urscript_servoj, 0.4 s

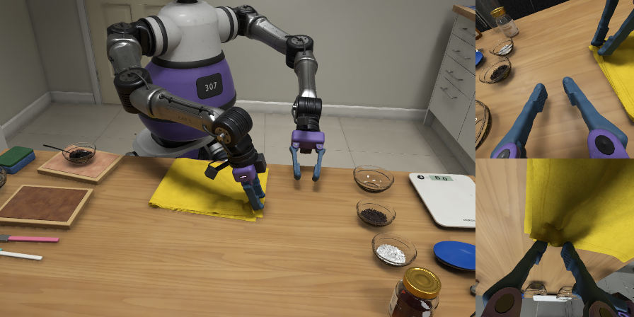R joints 81 25 -75 41 88 -77 -27, 708 -269 779, 19 25 -95, -66 75 7, 25. L joints 83 -2 -103 44 -83 17 -3, 730 -113 797, 59 -63 -50, -73 -68 0, 30. Torso joints 82. Camera 1231 -802 1356, -64 56 -53, 65 76 2
servoj([1.4162, 0.4400, -1.3146, 0.7141, 1.5384, -1.3422, -0.4747]) # right
rq_move(191) # right
servoj([1.4522, -0.0315, -1.7902, 0.7699, -1.4541, 0.2937, -0.0533]) # left
rq_move(180) # left
set_torso([0.082])

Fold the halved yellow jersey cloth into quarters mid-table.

servoj([1.4046, 0.4431, -1.3022, 0.7282, 1.5269, -1.3428, -0.4656]) # right
servoj([1.4496, -0.0323, -1.7891, 0.7675, -1.4532, 0.2928, -0.0568]) # left
set_torso([0.083])
